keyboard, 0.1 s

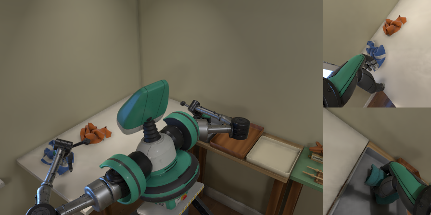R 249 1050 1518, 0 100 0, 71 0 71, 20, tips 14 28 125, 21 63 125, 4 62 125, -13 57 122, -28 58 110. L -448 939 1032, 0 100 0, 47 0 -88, 54, tips 15 -12 124, 21 -81 125, 4 -82 125, -13 -82 122, -28 -84 109. Base. Camera 1072, 0 51 86, 100 0 0

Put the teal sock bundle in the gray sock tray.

R> f2 x3 L> x1
